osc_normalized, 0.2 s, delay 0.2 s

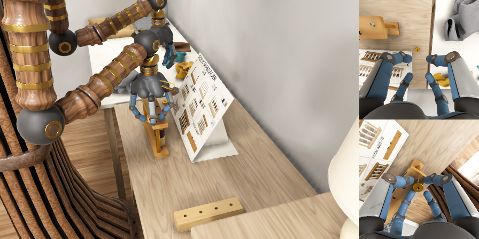R 341 -47 178, 0 1 -100, -99 15 0, 44, tips 0 -32 178, 31 0 179, 0 32 179, -31 0 179. L 459 321 213, 0 0 -100, -71 71 0, 59, tips 0 39 179, 39 1 179, 0 -39 179, -39 0 179. Base. Camera 176 -1028 836, 22 80 -56, 96 -27 -2

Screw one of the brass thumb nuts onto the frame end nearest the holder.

[0.000, 0.000, 0.000, 0.000, 0.000, 0.000, 0.65, 0.000, 0.011, -0.004, 0.000, 0.000, 0.000, 0.000, -0.009, -0.004, 0.000, 0.000, 0.000, 0.000, 0.000, 0.000, 0.000, 0.000, 0.000, 0.40, 0.000, 0.000, 0.000, 0.000, 0.000, 0.000, 0.000, 0.000, 0.000, 0.000, 0.000, 0.000, 0.000, 0.000, 0.000]
